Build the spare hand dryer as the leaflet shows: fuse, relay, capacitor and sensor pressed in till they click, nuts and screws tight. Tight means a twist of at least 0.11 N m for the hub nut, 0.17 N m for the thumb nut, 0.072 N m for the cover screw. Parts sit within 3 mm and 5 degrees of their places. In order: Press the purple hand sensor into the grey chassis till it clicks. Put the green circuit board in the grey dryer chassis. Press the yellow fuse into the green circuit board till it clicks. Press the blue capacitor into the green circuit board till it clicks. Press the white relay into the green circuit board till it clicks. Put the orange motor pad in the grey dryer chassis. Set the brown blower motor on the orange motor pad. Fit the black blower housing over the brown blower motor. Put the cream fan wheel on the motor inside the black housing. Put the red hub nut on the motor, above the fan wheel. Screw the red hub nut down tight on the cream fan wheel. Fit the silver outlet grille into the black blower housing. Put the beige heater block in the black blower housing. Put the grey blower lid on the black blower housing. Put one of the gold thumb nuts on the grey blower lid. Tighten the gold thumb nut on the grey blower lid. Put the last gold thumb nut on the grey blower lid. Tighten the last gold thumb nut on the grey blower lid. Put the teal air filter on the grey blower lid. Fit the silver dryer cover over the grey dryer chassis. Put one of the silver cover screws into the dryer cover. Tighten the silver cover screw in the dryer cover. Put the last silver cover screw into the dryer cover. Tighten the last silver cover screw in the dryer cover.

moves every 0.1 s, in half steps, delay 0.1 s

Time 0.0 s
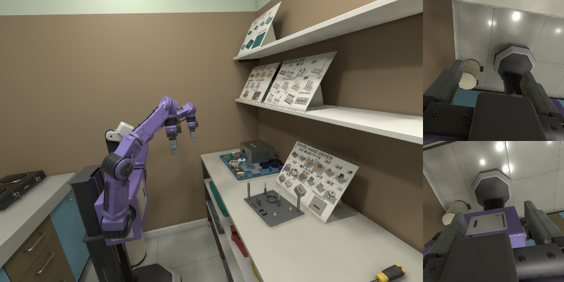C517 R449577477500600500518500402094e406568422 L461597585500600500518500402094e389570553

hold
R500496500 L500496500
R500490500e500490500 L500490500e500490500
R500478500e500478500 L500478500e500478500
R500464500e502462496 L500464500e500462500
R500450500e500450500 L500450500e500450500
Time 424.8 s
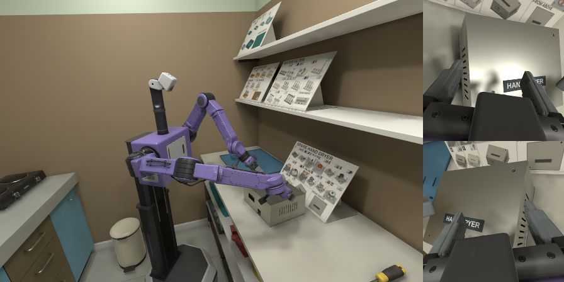C517 R577631452542562566563533429094e472577419 L562631496562576481511468406093e491526546

hold
hold
R492480496498504501500 L495486511502500503494
R479462488494510505500 L492476526503500508476
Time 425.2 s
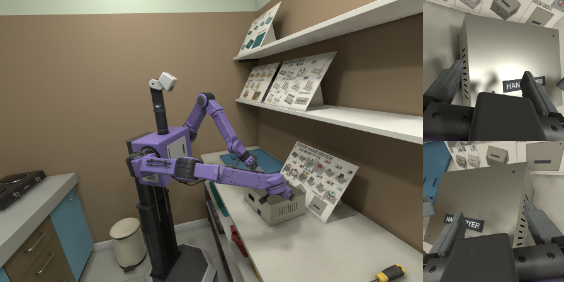C517 R577631452542562566562533429094e472576418 L563632496562576481511468406093e491525546

R453454472484520512500 L486482552506500515500
R425460458475532520500 L476500576506500523476
R397472443468542528500 L467520601509500530500
R379482432466550535500 L459536618510500537476e549508640
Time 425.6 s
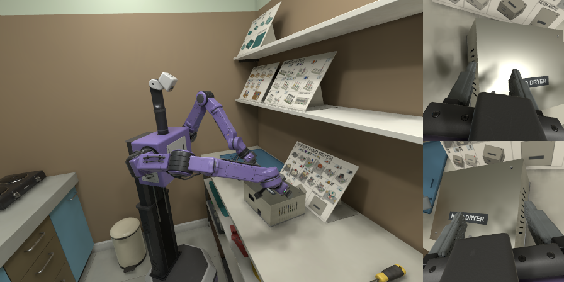C517 R570625448545569556552531420094e463559413 L560629504556581484514472405045e492522556

R366488424464554539500 L458544629512500541500e553522652
R361488420466556545500 L456548633510500542500e548534655
R357486418468556548500 L454550634513500542500e538542648
R356486417470558551500 L453550633513500542500e525548637
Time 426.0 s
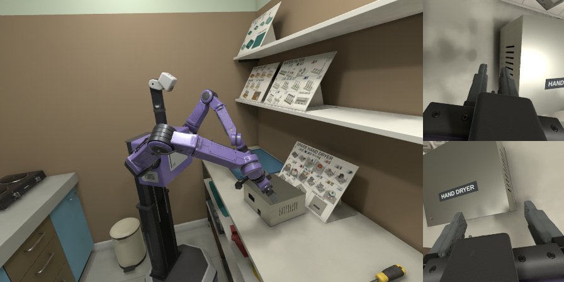C517 R550623438542586530522522405094e451536418 L554636523538592488519480404021e499526579

R351484417474558553500 L452550631513500542500e515550627
R354484421477558554500 L452548631513500542500e506552614
R359482427481554553500 L455544626512500541500e500548599
R369482434486550549500 L460540615513500538500e497542581
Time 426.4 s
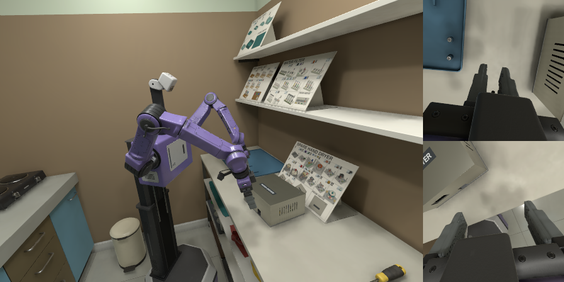C517 R528621425523597508488511401094e443524430 L547643543518598495522491403021e500533598

R394484448490540541500 L468532592509498530500
R420490461495530534500 L478522568508498521500
R452494478 L486512542
L494506522505500506500
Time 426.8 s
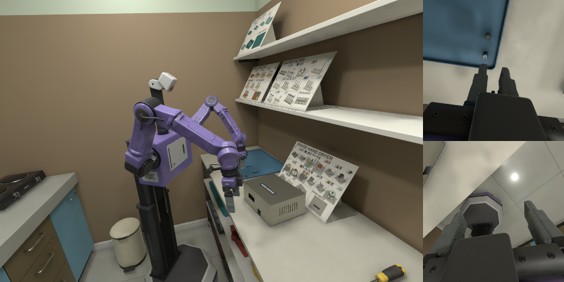C517 R512618418503600501466502406094e440520435 L542648557502600499523498403021e500538606

L497504510502500503500
hold
R500500500
hold
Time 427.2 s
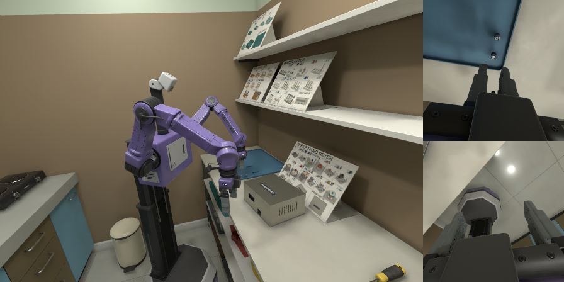C517 R510618417500600500464500407094e440520436 L542648559500600500523500403021e500538606

hold
R499500498
R499500498500502500500
R498500497
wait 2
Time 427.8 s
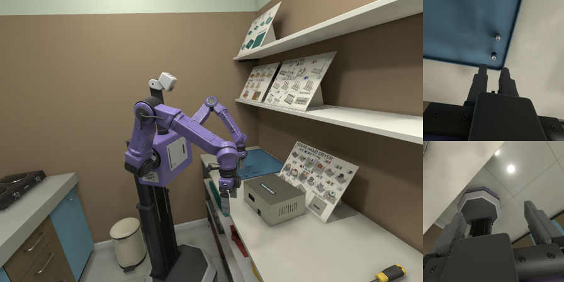C517 R510618416500600500463500407094e440520436 L542649559500600500523500403021e500538606

hold
L502520499
L502542499
L502564499e537528483
L502574499e540532481
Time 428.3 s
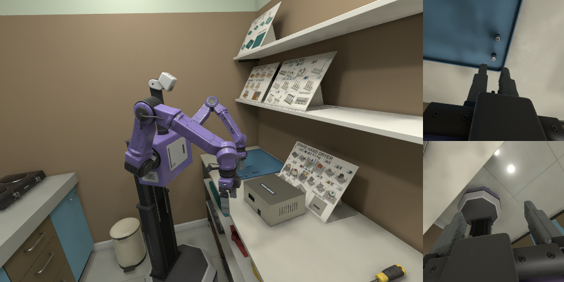C517 R510618416500600500463500407094e440520435 L542652559500600500523500403021e503540604

L500568500e537532483
L498554501
L498534501
hold
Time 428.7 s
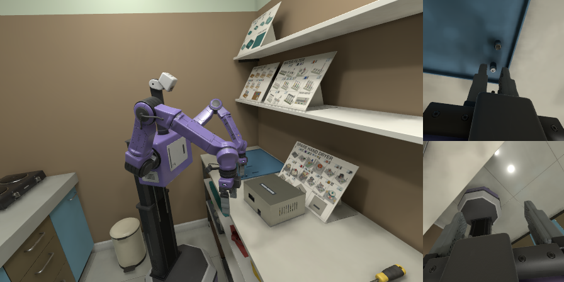C517 R510618416500600500463500407094e440520436 L542662559500600500523500403021e508544602

hold
L500502500500500500478
L500500500
hold
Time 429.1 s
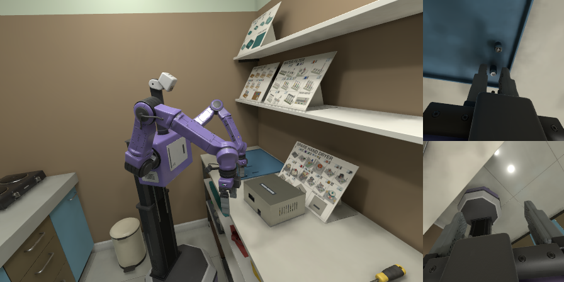C517 R510618416500600500463500407094e440520435 L542663559500600500523500403007e508544601

hold
hold
hold
L500484500
L500470500
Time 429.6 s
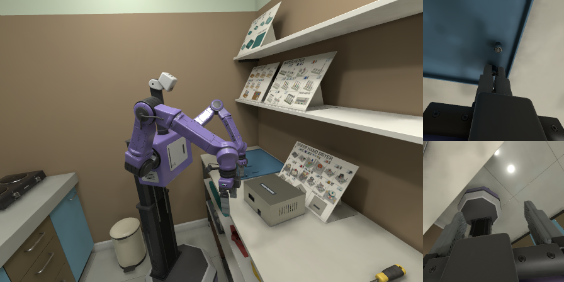C517 R510618416500600500463500407094e440520435 L542663559500600500523500403007e508544601

L500460500
L499462498
L498474501
hold
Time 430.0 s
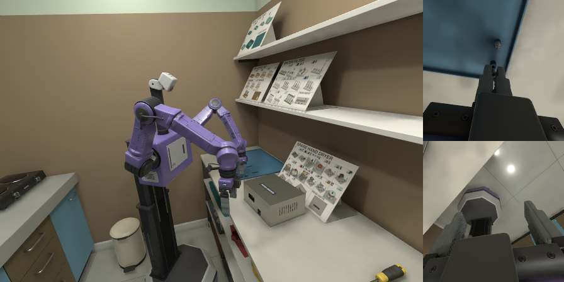C517 R510618416500600500463500407094e440520435 L542657559500600500523500403007e505541603

hold
hold
hold
L500484480500494500500
L500470458500488500500e501484477
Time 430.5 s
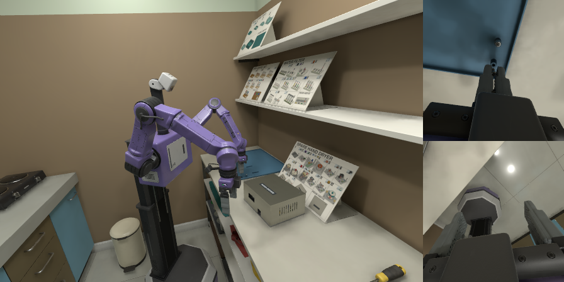C517 R510618416500600500463500407094e440520435 L542657559500600500523500403007e505541603

L501454426500480500500e503474453
L501446398500474500500e506470434
L502444380500468500500e509468417
L501444368498466501500e509468407
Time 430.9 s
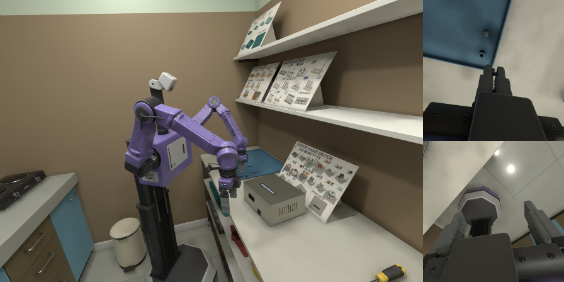C517 R510618416500600500463500407094e440520436 L542650548500600501533501406007e505536594

L500444367498464501500e505472405
L499446365497464500500e501476403
L500446367497464500500e497480404
L500446367497464500500e495484405
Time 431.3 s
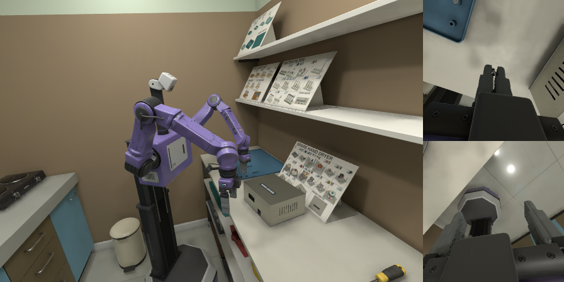C517 R510618416500600500463500407094e440520436 L542642528500600501550501414007e506532579

L500448364498464501500e494490403
L500452364498464501500e493498401
L501466368500466500500e495506400
L500482377499468498500e495514405
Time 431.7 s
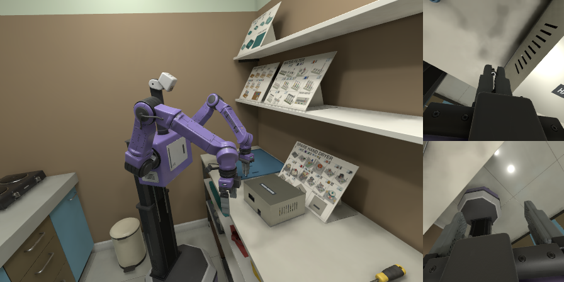C517 R510618416500600500463500407094e440520436 L543634507499600500566500425007e505531563

L500494401499474498500
L499504427497482500500
L500504458
L500504480497494500500
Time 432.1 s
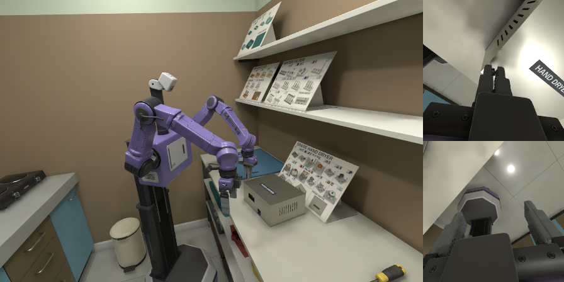C517 R510618416500600500463500407094e440520436 L543633492500600500576500435007e505534553

hold
hold
R500500500
hold
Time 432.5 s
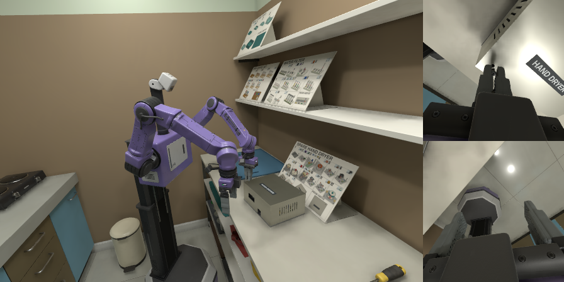C517 R510618416500600500463500407094e440520436 L543633490500600499577499436007e505534552

hold
L500508503
L500516503501500502500
L500524503
L500524500
L500518500
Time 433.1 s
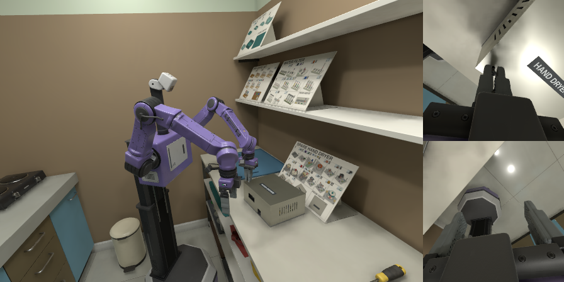C517 R510618416500600500463500407094e440520435 L543636491499600500577500436007e506536551

hold
hold
hold
hold
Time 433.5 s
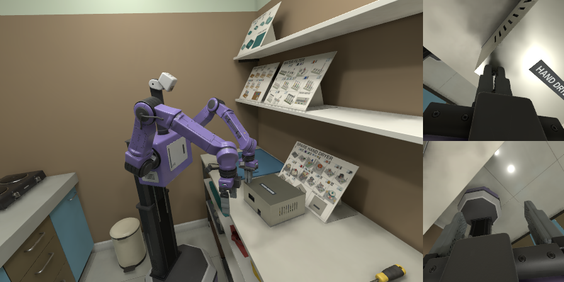C517 R510618416500600500463500407094e440520435 L543637491499600500577500436007e506536551

L500502500500544500500
L500502500502588499500e527520527
L500502500502626499500
L500502500500640500500
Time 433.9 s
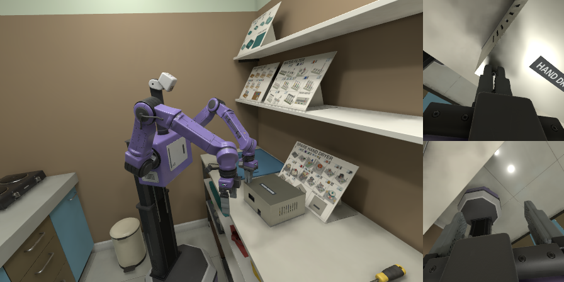C517 R510618416500600500463500407094e440520435 L543637491500600500552500414007e509538553

L502502499500646500500e542540544
L502502499498648501500
L500502497500648500500e540548542
L500502497500648500500
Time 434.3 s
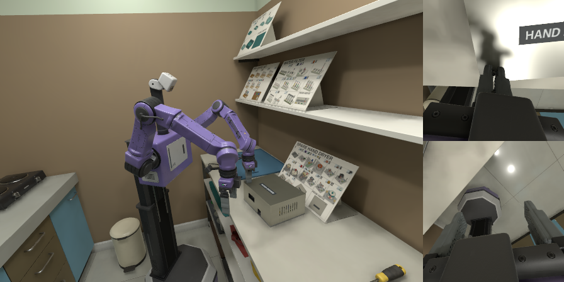C517 R510618416500600500463500407094e440520435 L543637491500600500487500401007e515544560

L500502497500648500500
L500502497498648501500e531550532
L500502497498650501500
L500502497500650500500e528554529
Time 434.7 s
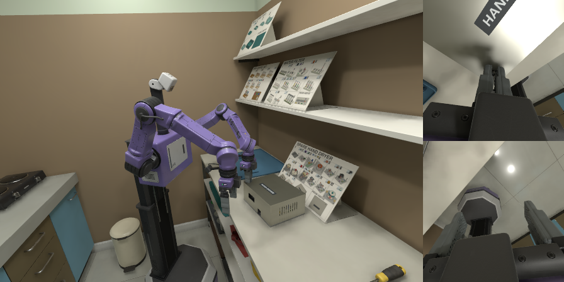C517 R510618416500600500463500407094e440521435 L543637491500600500421501439007e519551565

L499502498500650500500
L499502498500648500500
L499502498500648500500e521552522
L499502498500648500500
